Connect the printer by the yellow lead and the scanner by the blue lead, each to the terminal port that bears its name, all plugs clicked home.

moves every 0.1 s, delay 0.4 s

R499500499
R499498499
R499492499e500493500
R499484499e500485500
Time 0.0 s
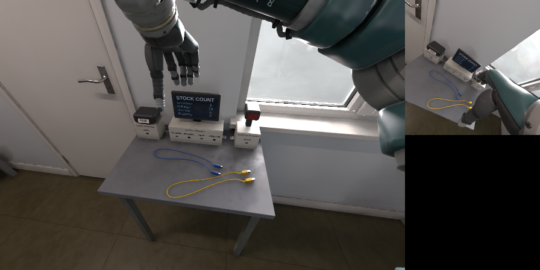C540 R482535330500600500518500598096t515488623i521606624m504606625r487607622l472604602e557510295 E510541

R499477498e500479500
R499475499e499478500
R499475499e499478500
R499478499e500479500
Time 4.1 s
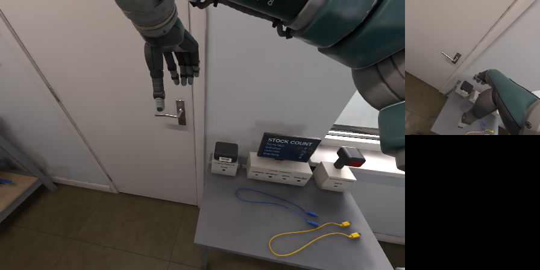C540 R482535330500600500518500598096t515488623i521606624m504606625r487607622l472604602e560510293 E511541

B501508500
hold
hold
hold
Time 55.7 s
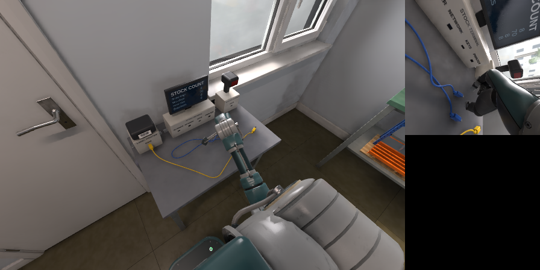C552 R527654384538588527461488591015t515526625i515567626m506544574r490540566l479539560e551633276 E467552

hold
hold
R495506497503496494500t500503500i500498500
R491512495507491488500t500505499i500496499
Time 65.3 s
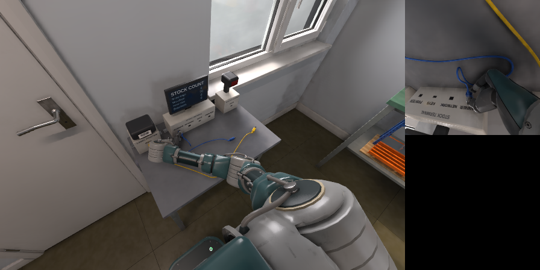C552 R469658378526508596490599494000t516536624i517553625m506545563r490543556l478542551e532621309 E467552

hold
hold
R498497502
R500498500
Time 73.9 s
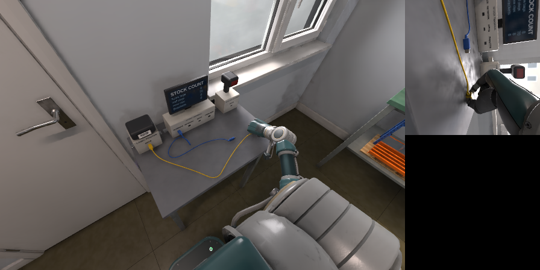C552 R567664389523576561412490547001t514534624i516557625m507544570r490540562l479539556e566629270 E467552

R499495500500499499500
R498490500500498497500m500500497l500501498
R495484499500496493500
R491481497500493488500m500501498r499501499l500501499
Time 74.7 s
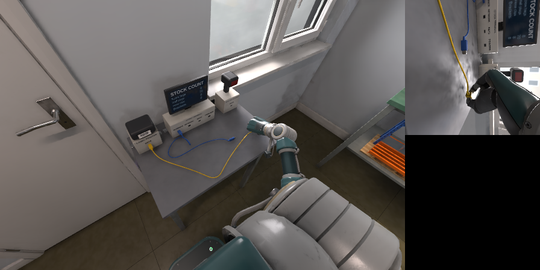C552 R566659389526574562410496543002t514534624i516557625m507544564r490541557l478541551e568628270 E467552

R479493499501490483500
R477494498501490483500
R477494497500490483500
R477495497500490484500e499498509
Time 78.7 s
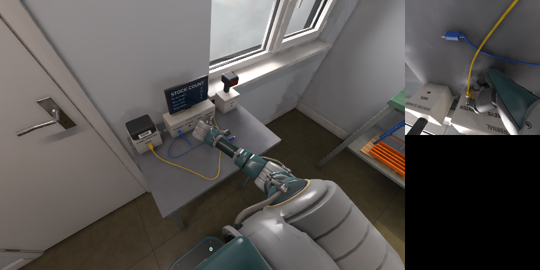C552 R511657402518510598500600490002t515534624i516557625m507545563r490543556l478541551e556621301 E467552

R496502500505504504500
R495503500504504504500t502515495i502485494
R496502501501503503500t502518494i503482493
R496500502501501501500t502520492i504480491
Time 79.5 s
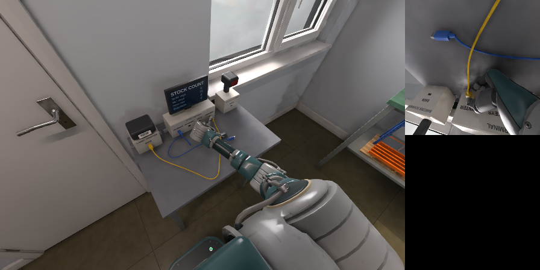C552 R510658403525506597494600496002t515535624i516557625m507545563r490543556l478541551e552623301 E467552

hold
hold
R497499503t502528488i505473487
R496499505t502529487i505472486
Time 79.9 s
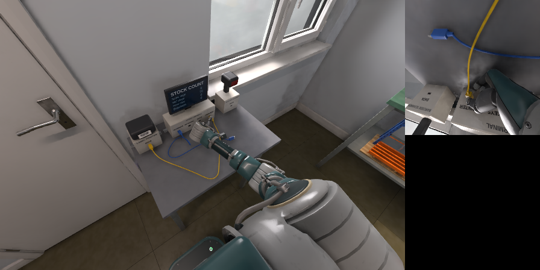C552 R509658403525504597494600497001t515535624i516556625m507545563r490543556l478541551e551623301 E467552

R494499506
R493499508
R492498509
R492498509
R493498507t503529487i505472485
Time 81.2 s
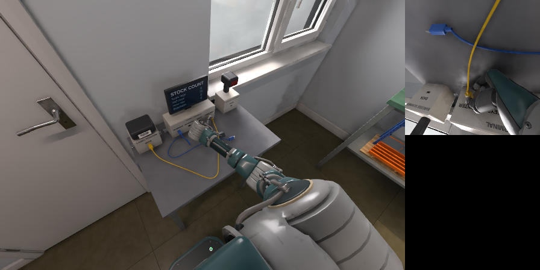C552 R508658405525504597494600497001t516535624i516556625m507545563r490543556l478541551e550623302 E467552

Rt500499500i500501500
Rt500499500i499502500
R500499500t499499500i499502500
Rt499498500i499503500
Rt499495500i499506500m500499504r500498504l500500502
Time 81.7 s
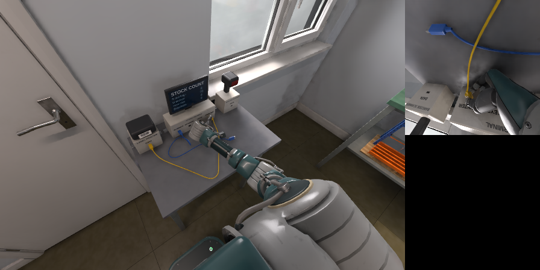C552 R509658405525504597494600497003t517533624i517557625m507545563r490543556l478541551e550623302 E467552

Ri499506500l500499503
Rt499498500m500499508r500498507l501498506
Ri500504500
Ri500504500r500500504l500500503
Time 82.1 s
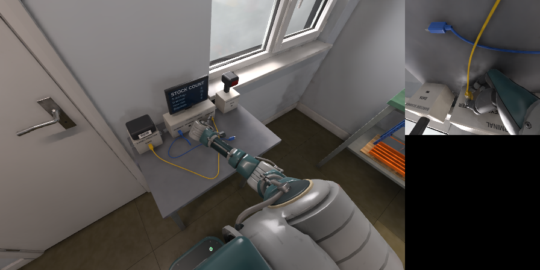C552 R509658405525504597494600497007t516530624i516560625m507545563r490543556l478541551e550623302 E467552

Ri500505501m499500502r500500502l500500502
R499501495m499500502r500500502l500500502
R498500490i499505501m500500502e500504494
R497498486500500500500i499504500m500500502r500500502e501505492
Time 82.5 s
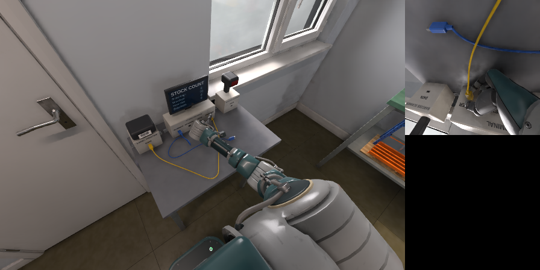C552 R509657405524504597494600497011t515527624i515563625m507543571r490541563l479539557e550623302 E467552

R496495485500501501500i499504500
R496492485500504504500
R496489485500509508500i500499500
R496488486500512512500i500497500
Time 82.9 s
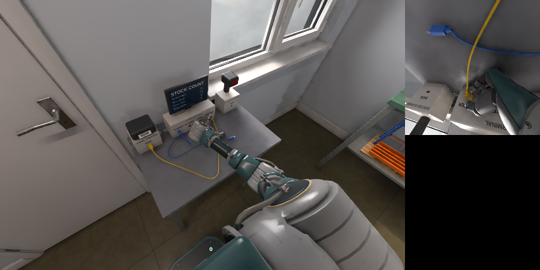C552 R508657403524504597494600497013t515527624i515567626m506543573r490541565l478540559e551623301 E467552

R496487488500513514500
R497487490499514514500
R499485491499514514500
R501485491500514514500
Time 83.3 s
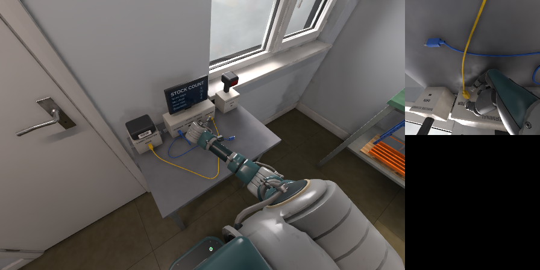C552 R507654397532507594485599497014t515527624i515568626m506543574r490541566l478540559e550625298 E467552

R502485491500515514500
R504486491500515514500
R505486491500514514500
R507488491499514513500
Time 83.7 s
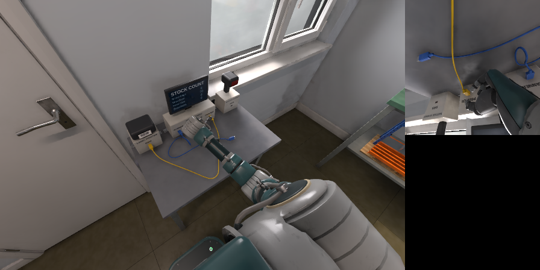C552 R507648393548517586465593501013t515527624i515567626m506543574r490541566l478540559e546627296 E467552

R508488491499514513500
R510488491500514514500
R511489491500514514500e491504493
R512490491499514514500
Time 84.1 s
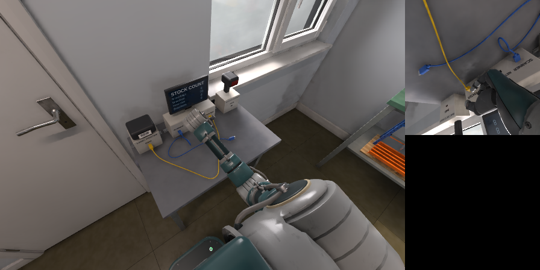C552 R509643389560529575447584510013t515527624i515566626m506543574r490541566l478540559e542629294 E467552

R513492493499514514500
R514494493500514514500
R514496493500514513500
R515498493499514513500
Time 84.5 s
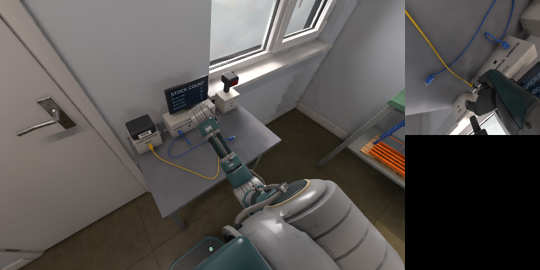C552 R514640385567543561434572521013t515527624i515566626m506543574r490541566l478540559e538630292 E467552

R516499494499515514500
R516501494500515514500t500499500e501502495
R516502493500514514500e505501495
R516503494500514514500e512500496
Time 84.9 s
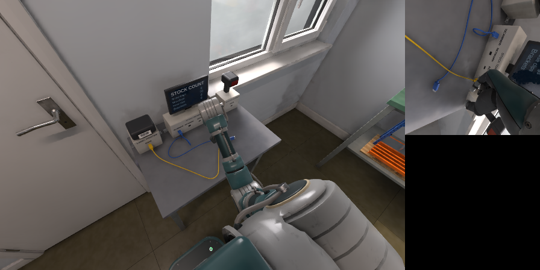C552 R520638382567558546426558535013t515527624i515566626m506543574r490541566l478540559e536631289 E467552

R516506495499514514500e510501496
R515508496499514514500e503502494
R515509495500514514500e507502493
R514510496500514513500i500501500e510502493
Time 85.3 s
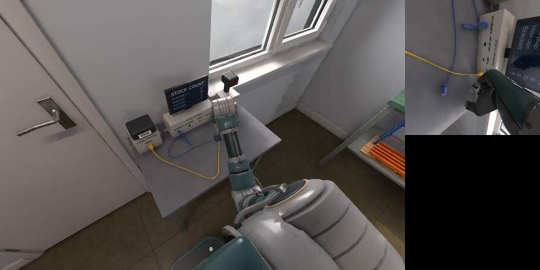C552 R527639379562572532425542551013t515527624i515566626m506543574r490541566l478540559e536632287 E467552

R513512498500514513500e503502494
R511514498499514514500e501502494
R509514499499514514500e507501493
R507512499500513513500e504501494
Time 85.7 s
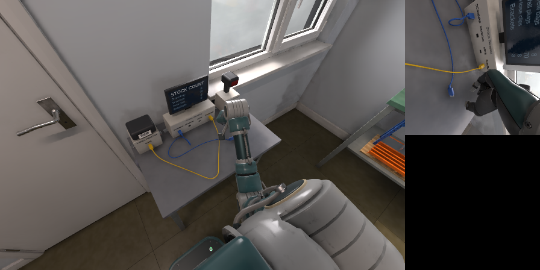C552 R533644377551584519430527566014t515527624i515566626m506543574r490541566l478540559e539633284 E467552

R505509500500511511500e501501496
R502505499500508508500e503501498
hold
R500500499
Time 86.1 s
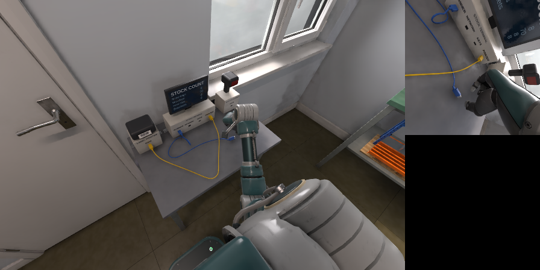C552 R537650377536593509441515579014t515527624i515567626m506543574r490541566l478540559e541634282 E467552

hold
hold
R496505498503500494500e507500493
R493511496506500488500e513501486
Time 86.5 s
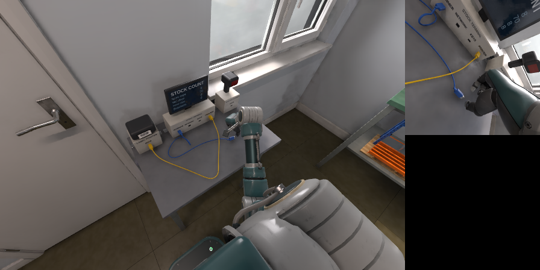C552 R538652377527596506447510584014t515527624i515567626m506543574r490541566l478540559e542634280 E467552

R492516494507499486500e510503483
R492518495507499486500e509502484
R493518496507500485500e511500487
R496516496507500485500e507500489
R498512497506499488500
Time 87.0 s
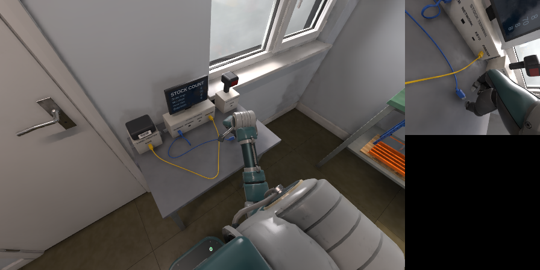C552 R536655376538592511448511585014t515527624i515567626m506543574r490541566l478540559e544634277 E467552

R498507498504499492500
R498504498
R499502498501500499500
hold
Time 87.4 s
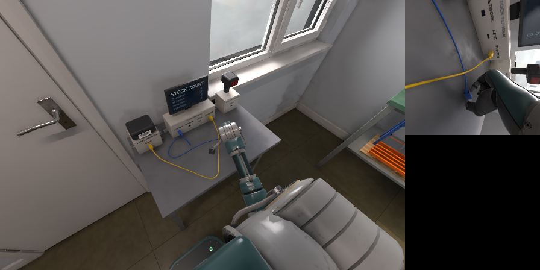C552 R535663376556581520450514586014t515527624i515567626m506543574r490541566l478540559e547635271 E467552

Rt500503500i500496500
R500501498499500500500t500505500i501494500
Rt500505500i501494500
Rt500505500i501493500
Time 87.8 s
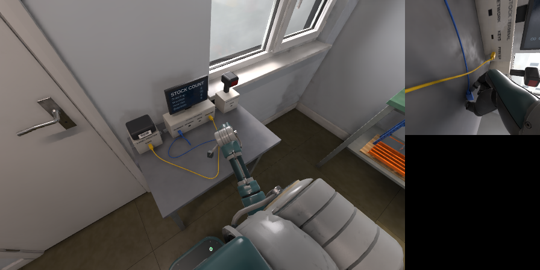C552 R535663376560577523451513586014t515527624i515567626m506543574r490541566l478540559e547635270 E467552

Rt500504500i501493500
Rt500504500i501493500
Rt500505500i501492499
Rt500505500i501493499
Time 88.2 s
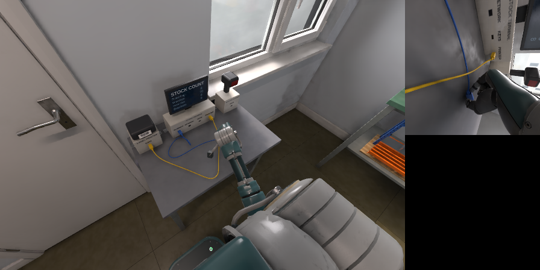C552 R534663376560577523451514586007t515531624i515563626m506543574r490541566l478540559e547635270 E467552

Rt500505498i501492497r500500499
R500501499t501516494i503482493m500500498r500500497l501500498
Rt503526488i505474487m500500497
Rt503529487i505473486m500500497r500500497l501500497
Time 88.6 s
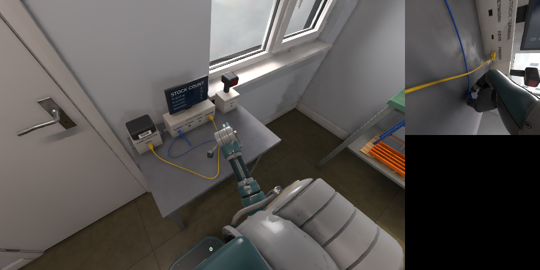C552 R534663376560577523451514586000t515535625i516556626m506543574r490541566l478540559e547635270 E467552

Ri505472486m500500497r500500497
Rm500500497r500500497l500500498
R500501498i505472486m500500497r500500497l500500498
Rm500500497r500500497l500501498
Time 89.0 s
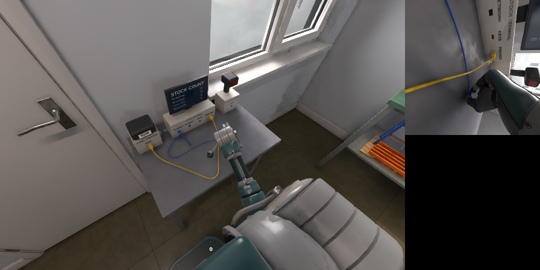C552 R534664376560577522451514586000t515537624i516554626m506543572r490540564l479540557e547635270 E467552

hold
Rt504527488m500500497r500501497l500501498
R500497499499499500500
R501493499499498498500m500500497l500501498
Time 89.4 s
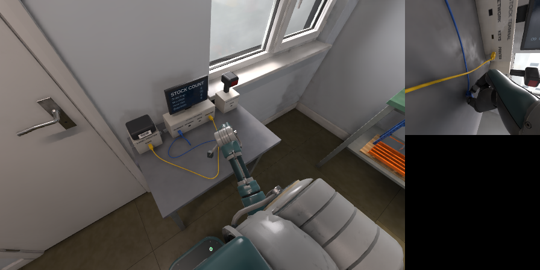C552 R535663376560577522451514586000t515537624i517554626m506543568r490540560l479540554e547635270 E467552

R501487500499494494500t504524489i505475488m500501498r500501499
R501484501498490491500t503516494i503483493m500501498l500501499
R502484503497488489500t502513496i502487495r499501499
R503487505496487487500m500501499r499501499
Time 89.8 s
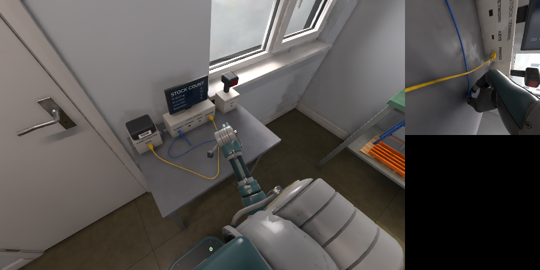C552 R535663376560577522450515585000t515537624i516554626m506543565r490541557l478541552e547635270 E467552

R503488507497487487500
R504488508497487487500t502514495
R505490510497487487500
R505492511496486488500
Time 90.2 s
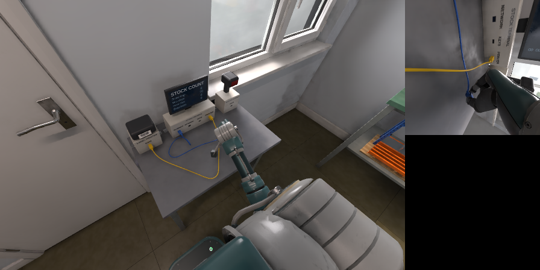C552 R536657377567568529441525577000t515536624i516554626m506545563r490542556l478542551e552634273 E467552

R507493513496486488500
R507494513497487487500
R508496513497487487500
R508497512497487488500
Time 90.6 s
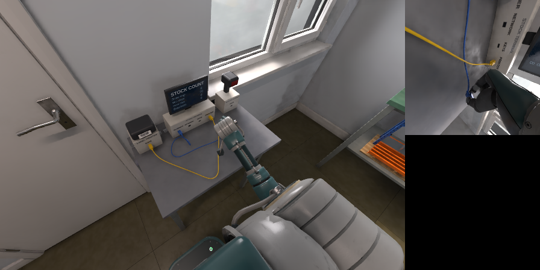C552 R538652382572556540434541563000t515536624i516554626m506545562r490543556l478542551e559630280 E467552

R509497513497486488500t503515495i503485495
R508498515497486487500t502514495i502487495
R508499516497487487500t502515495i502485494
R507500516497487487500i502485494
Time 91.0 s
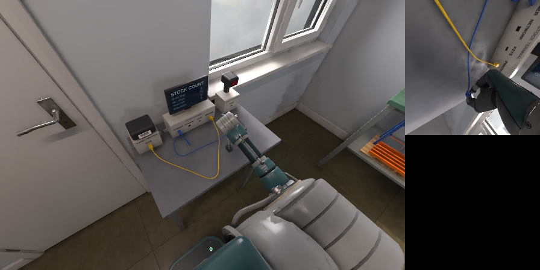C552 R541650388573545552432557547000t515536624i516554626m506545562r490543556l478542551e565625286 E467552

R506501516497486488500t502518493i503483493
R505501516497486488500t503521492i504480492
R505502515497487487500t503524490i504477490
R504503515497487487500t503526489i505475488
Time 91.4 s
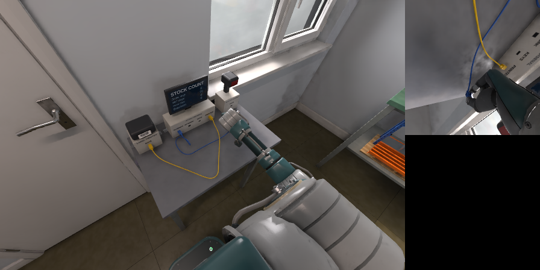C552 R544649395569534564437571531000t516536624i516554626m506545562r490543556l478542551e571619292 E467552

R504503515496486487500t503524490i505477489r500501500
R505503515496486487500t504526489i505475488
R504503514497487488500t504529487i506473486
R501504514497487488500
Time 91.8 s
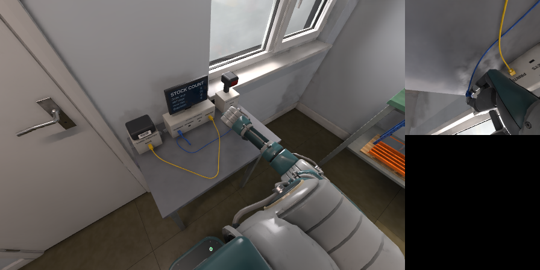C552 R546650403561525576447583515000t516536624i516554626m506545562r490543556l478542551e574614298 E467552

R500505514497486487500t504525489i505476488
R499506515497486487500t503522491i504479491
R498506515497487487500t503520492i504481492
R497506515497487488500t503522491i504479490
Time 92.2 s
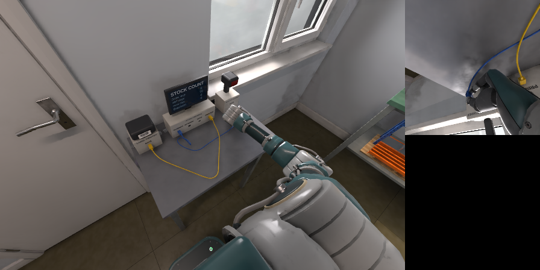C552 R547652410549518585462593502000t516536624i516554626m506545562r490543556l478542551e575609303 E467552

R496506513497487488500t503524490i505476489
R497505510497488489500t502521491i504478490
R497503506498492493500t502514495i503486495r500500499
R497501503499496497500t501513496i502487495
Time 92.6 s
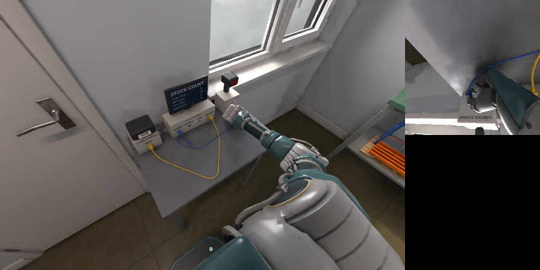C552 R546654418534514593482598492000t516537624i516555626m506545562r490543556l478542551e573606308 E467552

Ri501486495
Rt502513496
R500499499
hold
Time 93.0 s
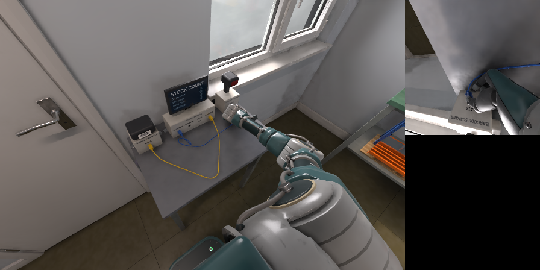C552 R545657422522514596496599487000t516537624i518555626m506545562r490543556l478542551e571604312 E467552

R500499499500500499500
R499499499499499498500
R499500500497497497500
R499501502496497498500
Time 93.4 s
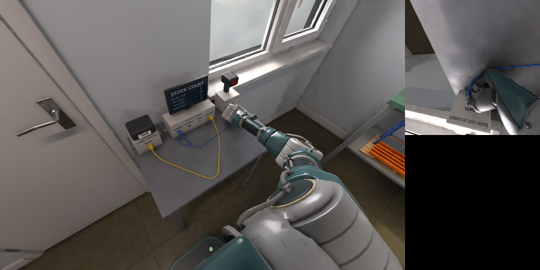C552 R544657422522514597496599486000t516536624i516555626m506545562r490543555l478542551e570604312 E467552

R498500503498499499500
R498498502
R500498501
R501497501t501515494i502485494
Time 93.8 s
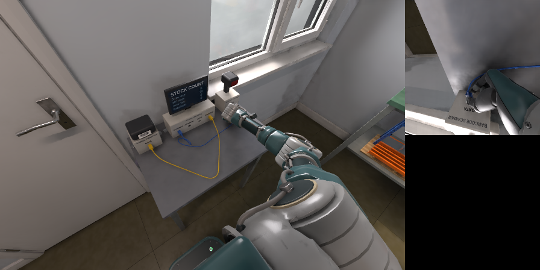C552 R544657423520516597500599483000t516536624i516555626m506545562r490543555l478542551e570604313 E467552

R500496501
R500496501t502518493i504482492
R499497501501501501500t501513496i502486495
R498500500503503502500t501516494i500483493
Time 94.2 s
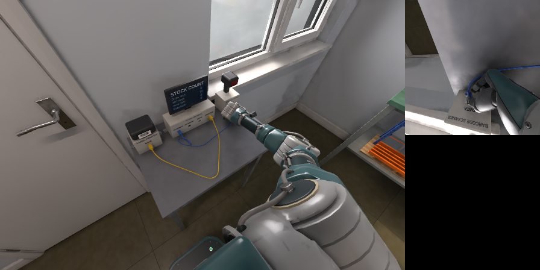C552 R544657424520517596500598482000t516536624i516555626m506545562r490543555l478542551e569603314 E467552

R496504499505504503500t501515495i495485493
R494503500504504504500t504517494i503482493
R493502501502503504500t505520492i504480491
R494500502501502502500t504523491i504477490
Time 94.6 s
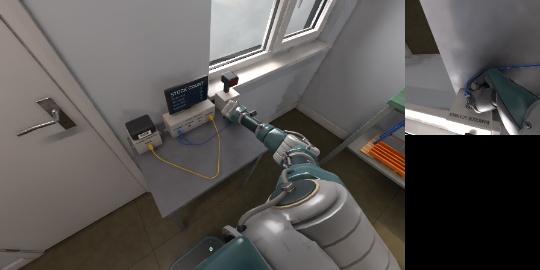C552 R544656425521517596499599483000t516537624i520555626m506545562r490543555l478542551e569603315 E467552

R495500502502501500500t502525489i502474487
Rt503527488i505472486
hold
R496498502501499500500
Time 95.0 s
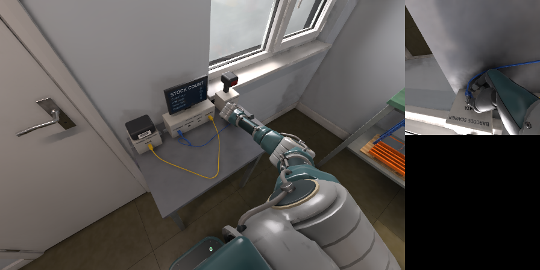C552 R543658425525514596493599488000t517537624i518555626m506545562r490543555l478542551e566605314 E467552

hold
hold
R495497502t502528487i506469484
R493496502500499501500
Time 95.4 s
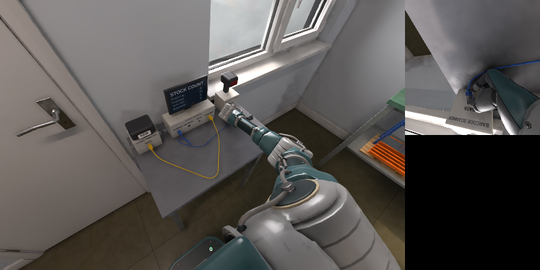C552 R542658425526512596494599489000t517538624i516555626m506545562r490543555l478542551e565606314 E467552

R492496503i506469483
R492496505
R491496506
R491496507
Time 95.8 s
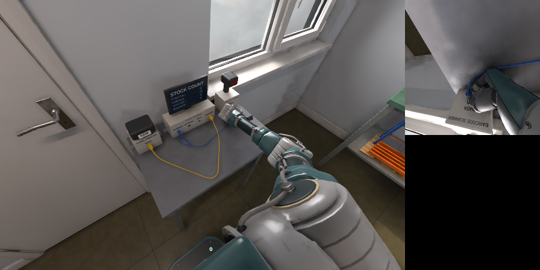C552 R542658425526512596494599489000t517538624i516555626m506545562r490543555l478542551e565606314 E467552

hold
hold
R495497502
R498498500
